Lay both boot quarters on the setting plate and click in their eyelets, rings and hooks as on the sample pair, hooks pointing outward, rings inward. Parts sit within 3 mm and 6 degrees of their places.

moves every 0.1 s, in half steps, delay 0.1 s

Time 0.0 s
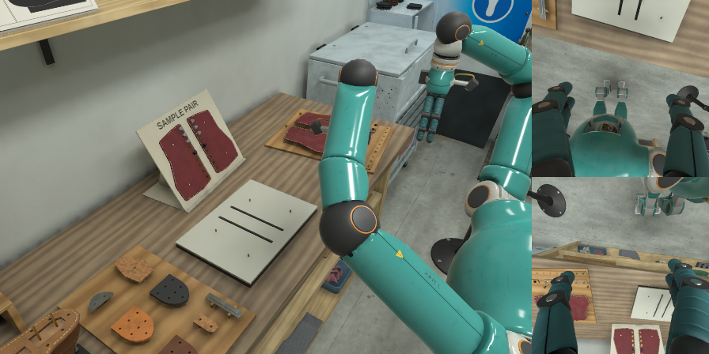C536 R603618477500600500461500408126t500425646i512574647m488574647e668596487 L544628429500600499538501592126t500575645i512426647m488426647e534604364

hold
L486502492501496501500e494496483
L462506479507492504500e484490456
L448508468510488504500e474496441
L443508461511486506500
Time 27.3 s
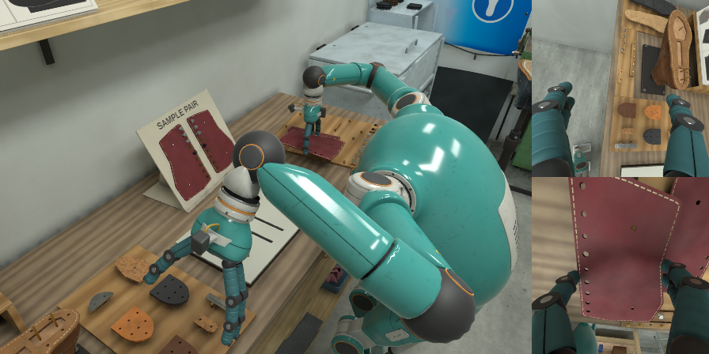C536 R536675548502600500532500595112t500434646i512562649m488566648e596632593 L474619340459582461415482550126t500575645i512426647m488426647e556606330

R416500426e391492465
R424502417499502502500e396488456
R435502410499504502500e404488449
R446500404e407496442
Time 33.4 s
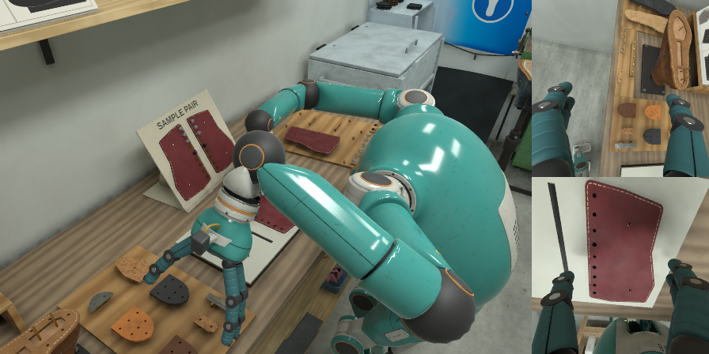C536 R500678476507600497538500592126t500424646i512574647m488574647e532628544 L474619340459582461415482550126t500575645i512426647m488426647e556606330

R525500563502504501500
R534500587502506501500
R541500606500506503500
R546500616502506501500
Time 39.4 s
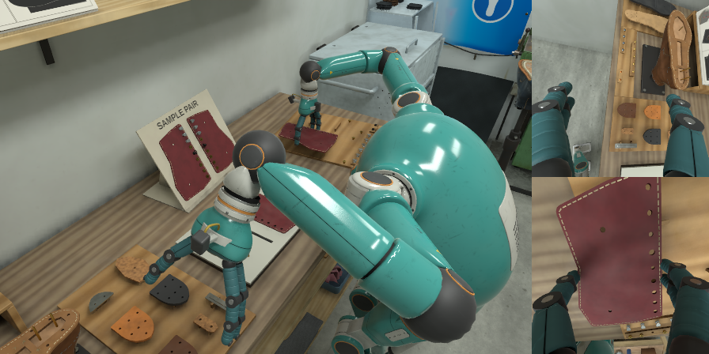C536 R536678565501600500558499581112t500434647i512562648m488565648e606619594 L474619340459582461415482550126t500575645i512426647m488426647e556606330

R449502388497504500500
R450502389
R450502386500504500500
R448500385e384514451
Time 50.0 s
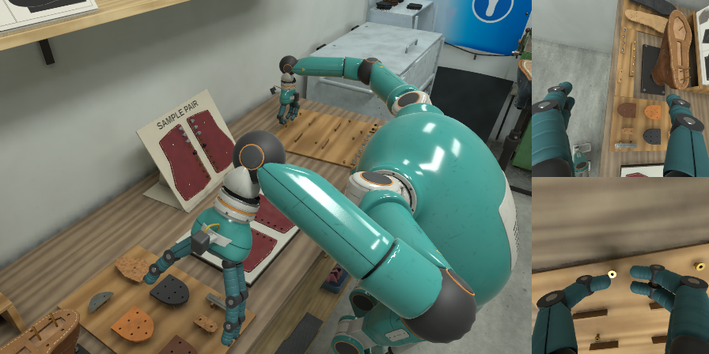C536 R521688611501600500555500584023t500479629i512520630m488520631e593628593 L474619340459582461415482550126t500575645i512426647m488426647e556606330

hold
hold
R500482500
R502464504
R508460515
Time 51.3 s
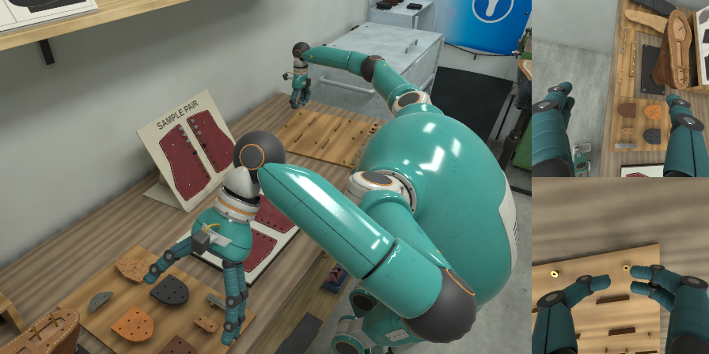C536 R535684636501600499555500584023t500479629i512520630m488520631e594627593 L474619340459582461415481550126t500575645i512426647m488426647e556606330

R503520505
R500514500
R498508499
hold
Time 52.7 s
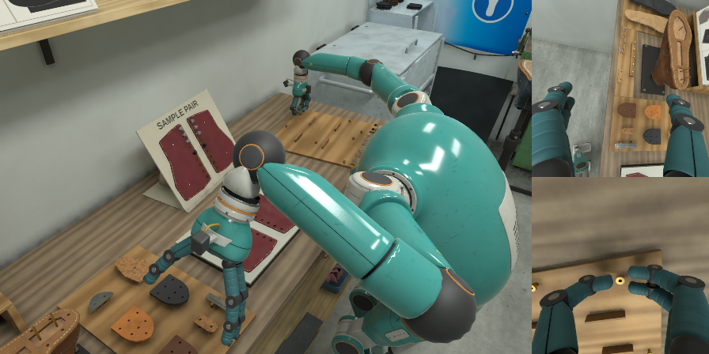C536 R535691637501600500555500584017t500483629i512517630m488517630e594630593 L474619340459582461415482550126t500575645i512426647m488426647e556606330

R500502500t500504498i500495498m500495498
Rt500496503i500502502m500502502
hold
Rm500503502
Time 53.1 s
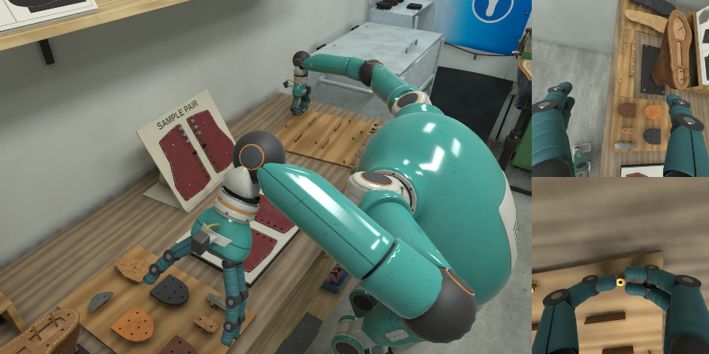C536 R535692637501600500555500584009t500487627i512513629m488513629e594630593 L474619340459582461415482550126t500575645i512426647m488426647e556606330

hold
hold
Rt500506500i500495500m500495500
Rm500495500
Rm500495500
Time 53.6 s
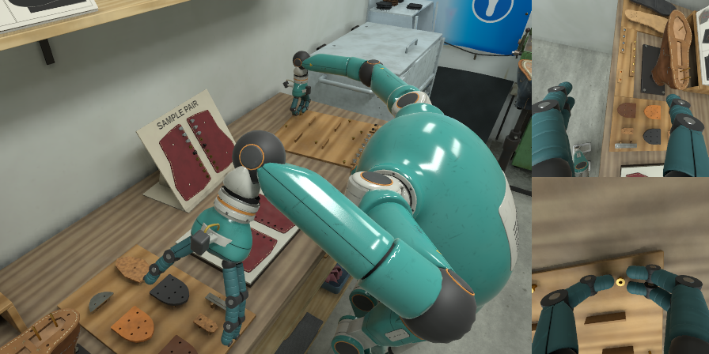C536 R535692637501600500555500584013t500484629i512515630m488515631e594630593 L474619340459582461415482550126t500575645i512426647m488426647e556606330

Rt500504500i500495500m500495500
Ri500495500m500495500
Rt500498500i500495500m500500499
Rt500500499i500498500m500498499
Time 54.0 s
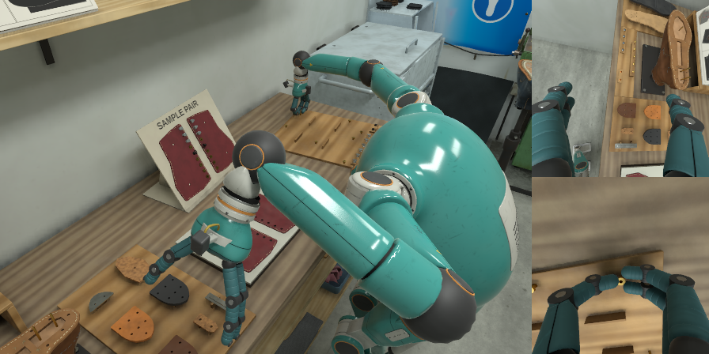C536 R535692637501600500555500584003t500489630i512508630m488511632e594630593 L474619340459582461415481550126t500575645i512426647m488426647e556606330

R500498500t500502498i500500499m500497498
R500492500
R500486500
R500484500
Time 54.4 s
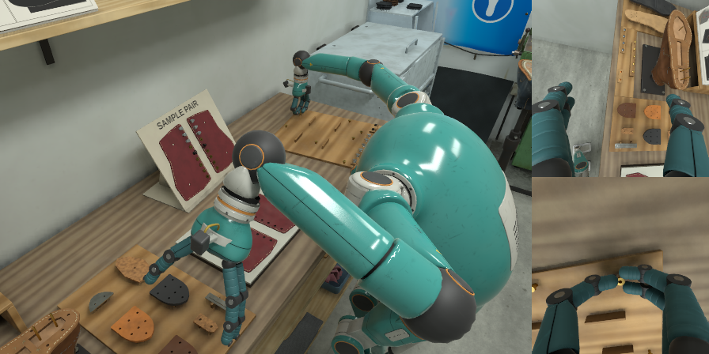C536 R535691637501600500555500584002t500489630i512507630m488510631e594629593 L474619340459582461415482550126t500575645i512426647m488426647e556606330

R500486500
R499492502
R499496502
R500498500
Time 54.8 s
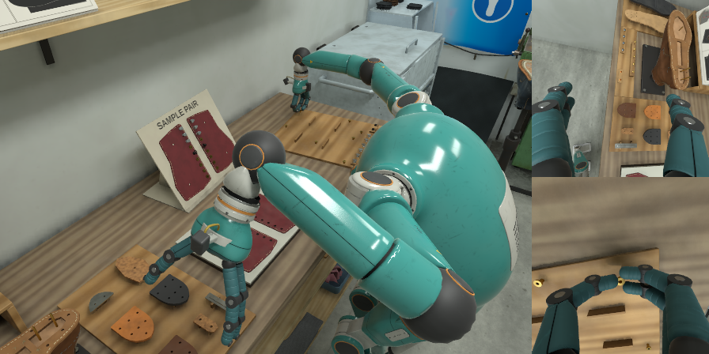C536 R535688637501600500555500584003t500489630i512507630m488510631e594628593 L474619340459582461415482550126t500575645i512426647m488426647e556606330

hold
hold
hold
R500482500
R500464497
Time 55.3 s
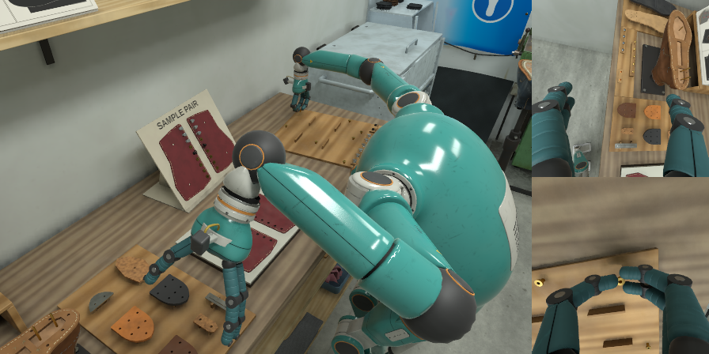C536 R535688637501600500555500584003t500489630i512507630m488510631e594628593 L474619340459582461415482550126t500575645i512426647m488426647e556606330

R499462483
R496470465e523476501
R492482435
R490492410
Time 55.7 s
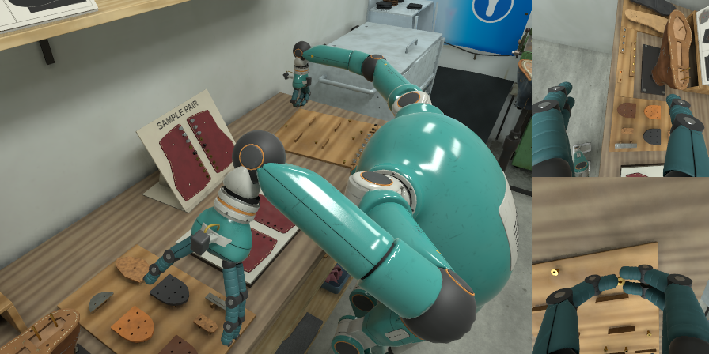C536 R534681633500600500555500584003t500489630i512507630m488510631e597624593 L474619340459582461415482550126t500575645i512426647m488426647e556606330

R485498388
R483498375
R483500369
R485502369
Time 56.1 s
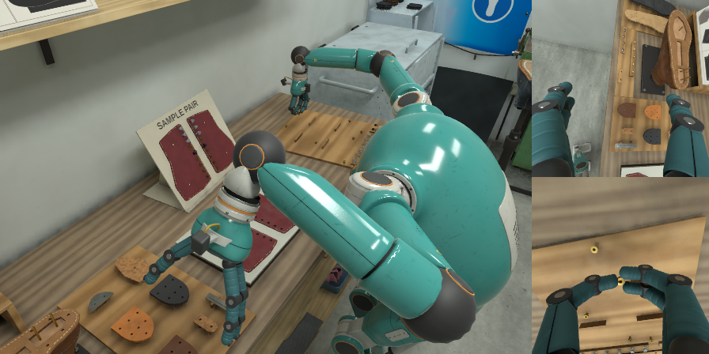C536 R531680610501600501555499584003t500489630i512507630m488510631e603621594 L474619340459582461415482550126t500575645i512426647m488426647e556606330

R484502368
R481500371
R483500372e463506497
R483500372e450506494
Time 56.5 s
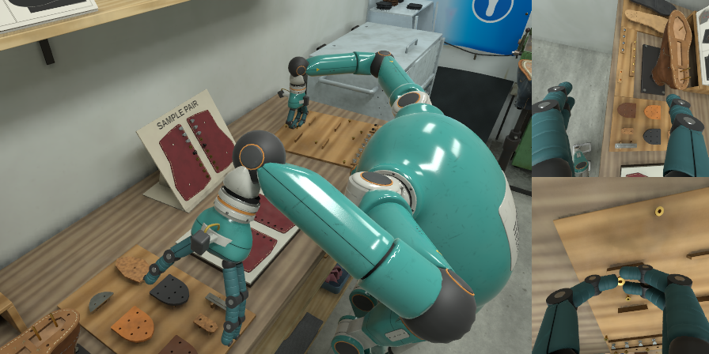C536 R527680582501600501555499584003t500489630i512507630m488510631e600622594 L474619340459582461415482550126t500575645i512426647m488426647e556606330

R483500372e440510491
R483500372
R483500369
R483498372
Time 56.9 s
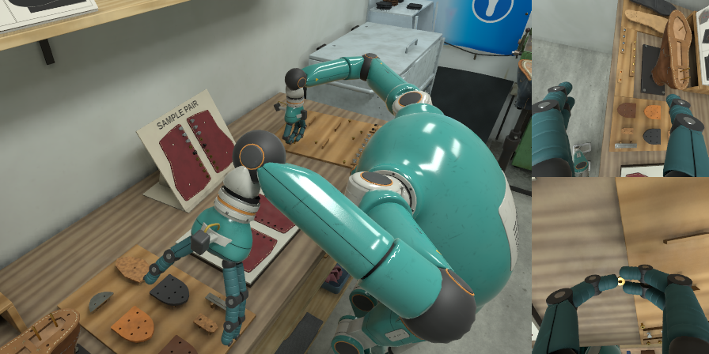C536 R524680554501600500555499584003t500489630i512507630m488510631e587624591 L474619340459582461415482550126t500575645i512426647m488426647e556606330

R483498375
R484498374
R483500375e403506441
R483502372
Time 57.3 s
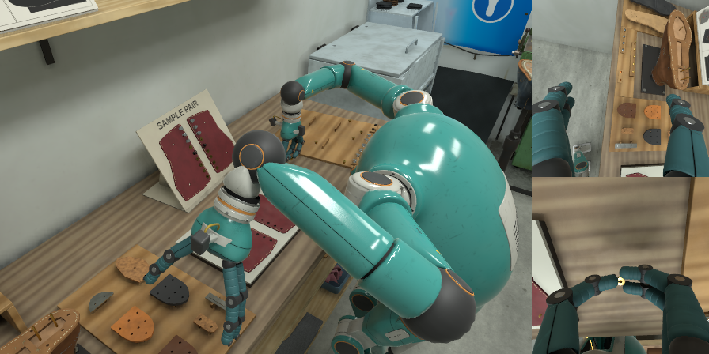C536 R520679526501600500555499584003t500489630i512507630m488510631e567628583 L474619340459582461415482550126t500575645i512426647m488426647e556606330

R483500372
R483500372
R484500371
R485500369
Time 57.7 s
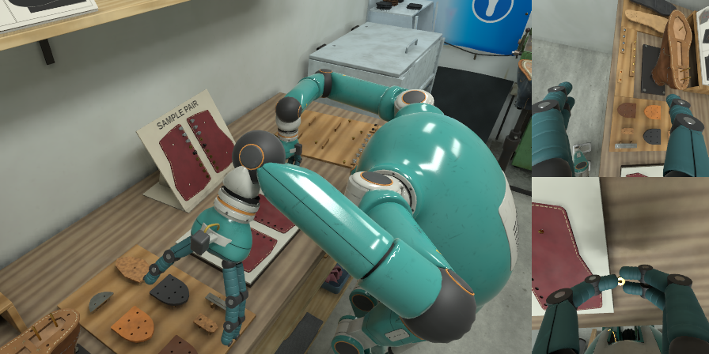C536 R516680498501600500555499584003t500489630i512507630m488510631e546629566 L474619340459582461415482550126t500575645i512426647m488426647e556606330

R484500371
R484502374
R487506389
R490512413
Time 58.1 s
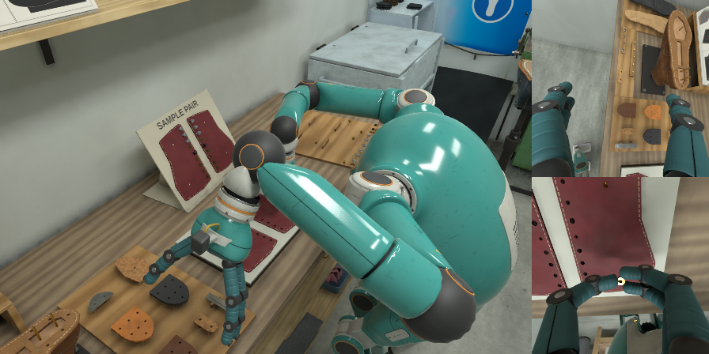C536 R512680470501600500555499584003t500489630i512507630m488510631e531629541 L474619340459582461415482550126t500575645i512426647m488426647e556606330

R493522441t500502500m500496498
R496530465
R497528485
R500520497
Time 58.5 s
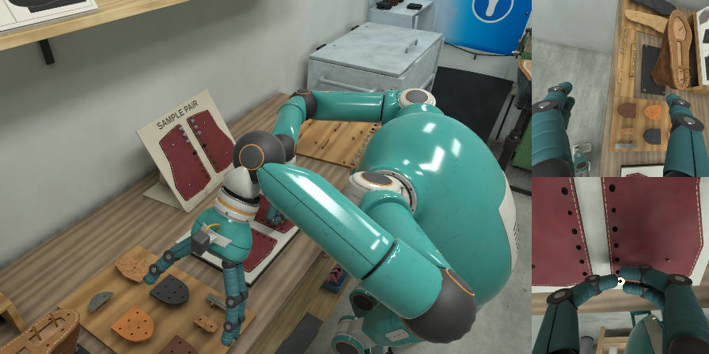C536 R511684455501600500555499584003t500489630i512507630m488510631e528631528 L474619340459582461415482550126t500575645i512426647m488426647e556606330

R500512500
R500508500
hold
R499502502
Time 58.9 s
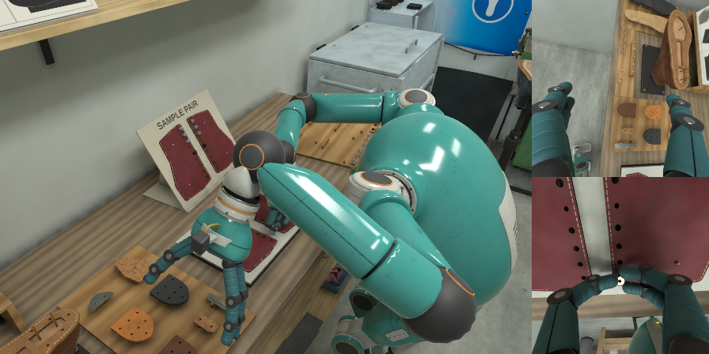C536 R510687455501600500555500584003t500489631i512507630m488510631e528633528 L474619340459582461415482550126t500575645i512426647m488426647e556606330

hold
hold
hold
R502502501t500503498i500499500
R504504501t500504497m500496498
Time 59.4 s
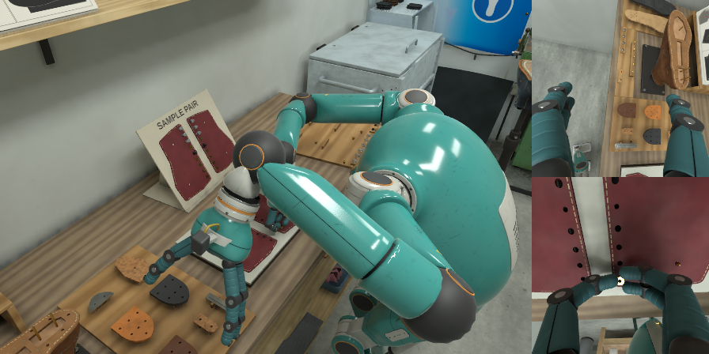C536 R510688455501600500555500584002t500489631i512507630m488510631e528633528 L474619340459582461415481550126t500575645i512426647m488426647e556606330

R504506501
R500506500i500499500
hold
R500506500
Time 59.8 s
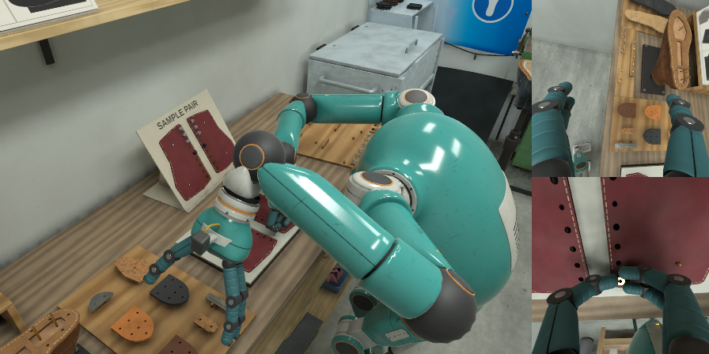C536 R511689455501600500555500584002t500489630i512506629m488510631e528633528 L474619340459582461415481550126t500575645i512426647m488426647e556606330

hold
R500504500
Rt500503499m500498500
hold
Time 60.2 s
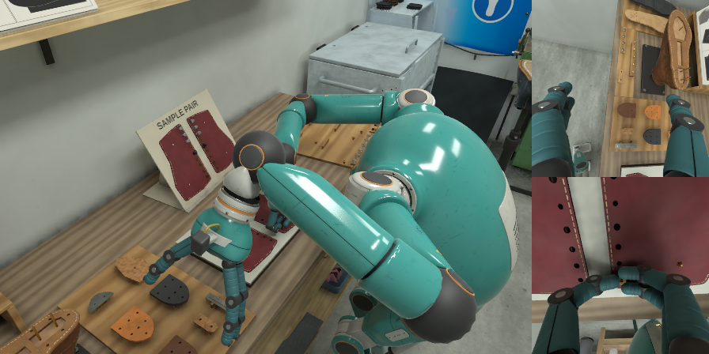C536 R511689455501600500555500584000t500490629i512506629m488508630e528634528 L474619340459582461415482550126t500575645i512426647m488426647e556606330

hold
R499506502
R499508502t500502499
Rt500501500m500499500
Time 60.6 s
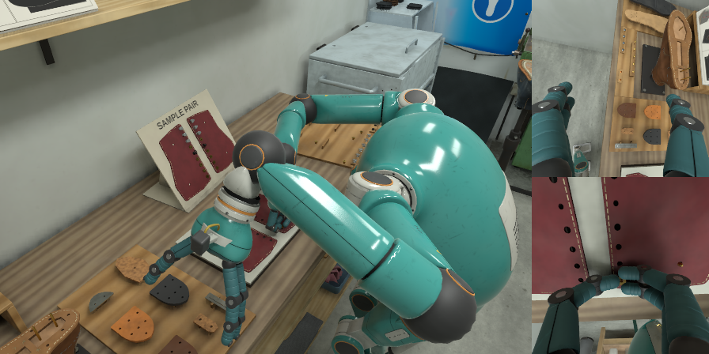C536 R511689455501600499555500584000t500490629i512506629m488508629e528634528 L474619340459582461415481550126t500575645i512426647m488426647e556606330

R500506503t500499500i500501500m500501501
Rt500498500i500503500m500503501
Rt500497499i500504500m500505501
Rt500496500i500505500m500507501
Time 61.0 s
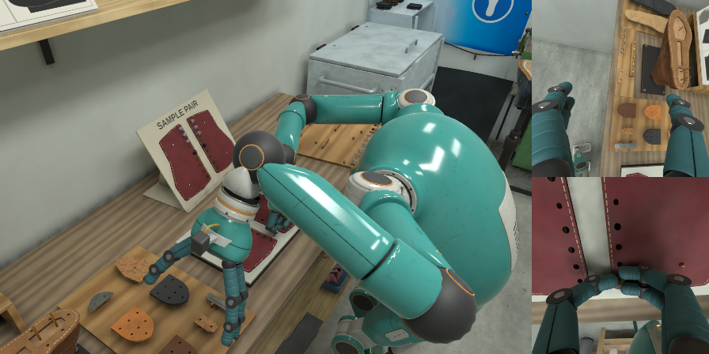C536 R511690455501600500555500584002t500488630i512507629m488508629e528634528 L474619340459582461415482550126t500575645i512426647m488426647e556606330

hold
Rt500498500i500504500
Ri500503501
Ri500503501
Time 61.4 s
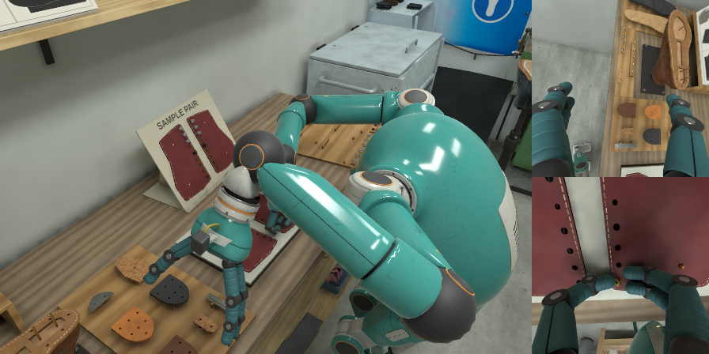C536 R511690455501600500555500584011t500485629i512512629m488514630e528634528 L474619340459582461415481550126t500575645i512426647m488426647e556606330

hold
R500498500
R500496500t500505500i500496500m500497500
Rm500496500
Rt500505500i500495500
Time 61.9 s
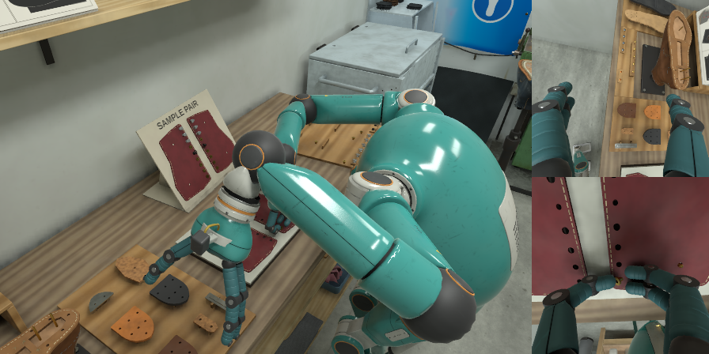C536 R511690455501600500555500584009t500487629i512512630m488513630e528634528 L474619340459582461415481550126t500575645i512426647m488426647e556606330

Rt500499500i500495500m500496500
Rt500498500i500495500m500496500
Ri500495500m500496500
Rm500496500
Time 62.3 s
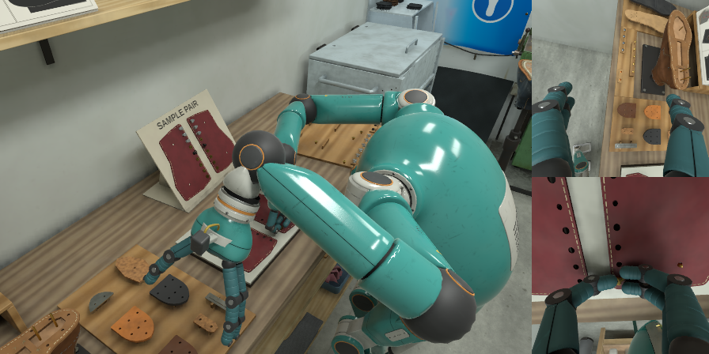C536 R511690455501600500555500584003t500487629i512507630m488508630e528634528 L474619340459582461415482550126t500575645i512426647m488426647e556606330

Rt500502499i500500499m500499500
Rt500505498i500499499m500499499
R500504500i500499499m500499499
R500508500t500503499i500499500
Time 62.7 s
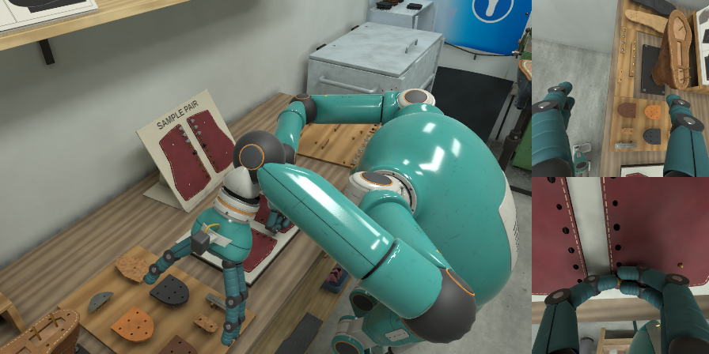C536 R511690455501600500555500584000t500488629i512505630m488506630e528634528 L474619340459582461415481550126t500575645i512426647m488426647e556606330

R502512501
R502514501
R500514503
R500514503i500499500
